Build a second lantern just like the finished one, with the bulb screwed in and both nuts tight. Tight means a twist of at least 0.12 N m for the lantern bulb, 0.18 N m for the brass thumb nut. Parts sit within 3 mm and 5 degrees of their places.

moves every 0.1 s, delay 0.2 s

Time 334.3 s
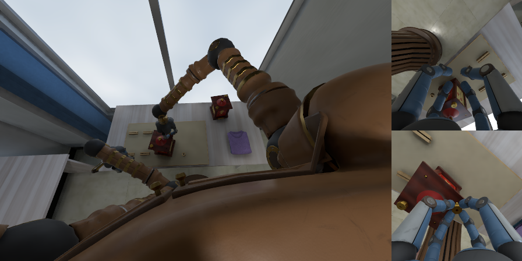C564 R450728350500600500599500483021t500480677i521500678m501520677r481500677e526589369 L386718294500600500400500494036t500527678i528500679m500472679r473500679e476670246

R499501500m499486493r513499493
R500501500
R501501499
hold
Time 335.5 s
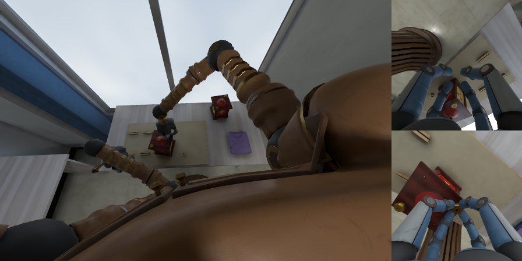C564 R450729350500600500599500483021t500480677i521500678m500520678r480500677e526590369 L386718294500600500400500494036t500527678i528500679m500472679r473500679e476670246

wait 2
R500499498
hold
R499499498
R500499498
hold
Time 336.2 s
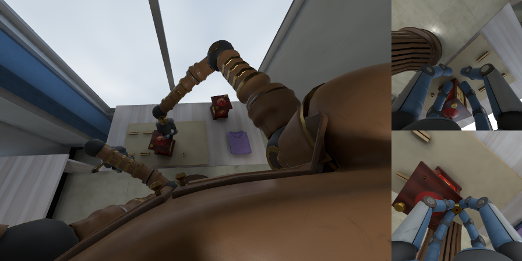C564 R450729350500600500599500483021t500480677i521500678m500520678r480500677e526590369 L386718294500600500400500494036t500527678i528500679m500472679r473500679e476670246

R501500500
R501501500
hold
R501499499
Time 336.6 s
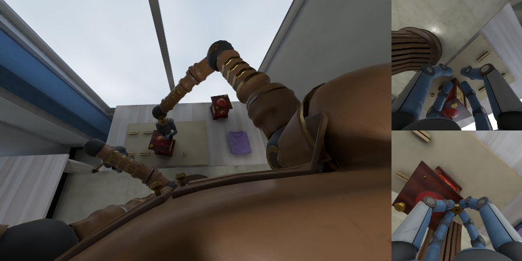C564 R450729350500600500599500483021t500480677i521500678m500520678r480500677e526590369 L386718294500600500400500494036t500527678i528500679m500472679r473500679e476670246

hold
hold
hold
hold
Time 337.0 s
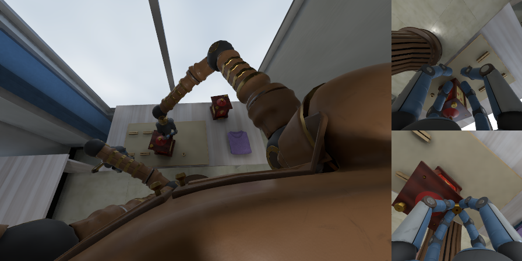C564 R450729350500600500599500483021t500480677i521500678m500520678r480500677e526590369 L386718294500600500400500494036t500527678i528500679m500472679r473500679e476670246

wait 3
R501500498
hold
hold
R501500499
hold
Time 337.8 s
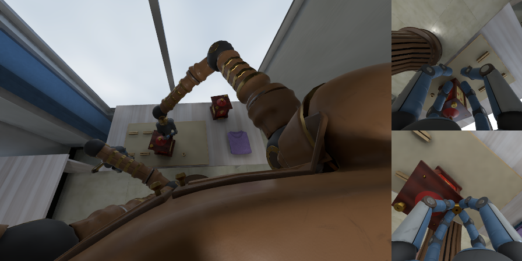C564 R450730349500600500599500483021t500480677i521500678m500520678r480500677e526590369 L386718294500600500400500494036t500527678i528500679m500472679r473500679e476670246

R500501499
hold
R500501499
R500501499t501509495i485501492m499486492r512499494
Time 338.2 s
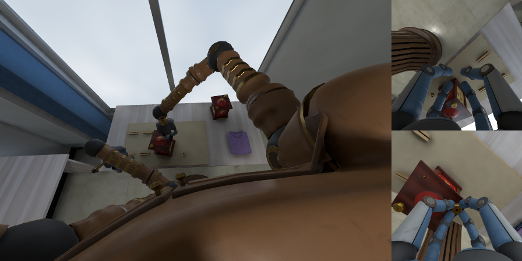C564 R450730349500600500599500483021t500480677i521500678m500520678r480500677e526591369 L386718294500600500400500494036t500527678i528500679m500472679r473500679e476670246

hold
R501501499
hold
R500501500
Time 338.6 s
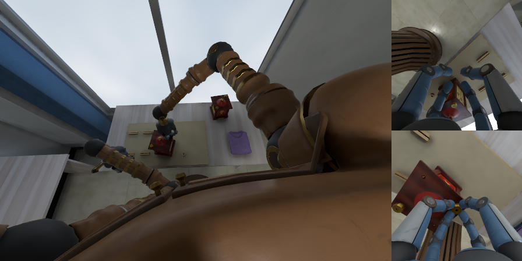C564 R450731349500600500599500483021t500480677i520501678m500520677r480499678e525591369 L386718294500600500400500494036t500527678i528500679m500472679r473500679e476670246

R500501500
R501501499t501509495i486499492m501486492r513500493
hold
hold
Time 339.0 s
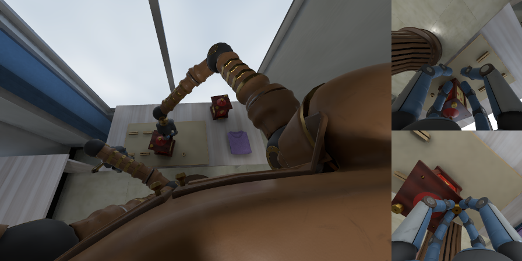C564 R450732349500600500599500483021t500480677i520501678m499520677r480499678e525592369 L386718294500600500400500494036t500527678i528500679m500472679r473500679e476670246

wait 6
R500499498500503500500
R500500498500507500500i486499492r513501493
R500500498500513500500
R501500499500518500500
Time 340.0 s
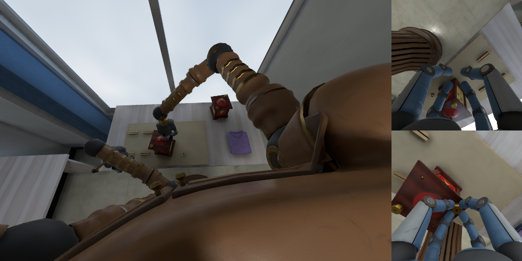C564 R450732349500600500598500482021t500480677i521500678m500520677r480499678e526592369 L386718294500600500400500494036t500527678i528500679m500472679r473500679e476670246

R501500499500521500500
R500500499501524500500
R500500499501527500500i486503493m497487493r513497494
R500500499500529500500
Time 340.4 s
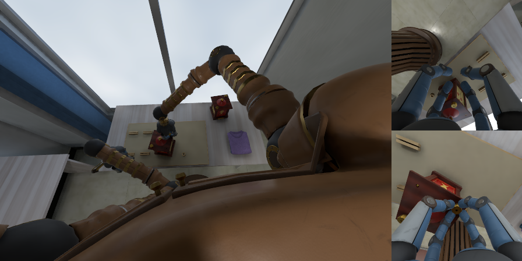C564 R450732349500600500588500453020t500480677i520498677m502520677r481502677e529596368 L386718294500600500400500494036t500527678i528500679m500472679r473500679e476670246

R501500499500531500500i486504493m496487493r512496494
R501500499500531500500
R501501499500531500500t501509496i486504493m496487493r513496493
R500500498500532500500
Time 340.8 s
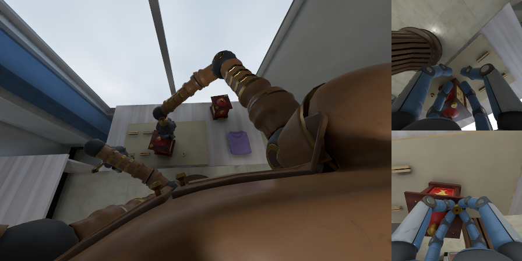C564 R450732349501600500563500423020t500480676i520498677m502520677r481501678e532600368 L386718294500600500400500494036t500527678i528500679m500472679r473500679e476670246

R500500498501532500500
R501500498501532500500
R501501499500532500500
R500500499500532500500t501509495i487504493r513495493
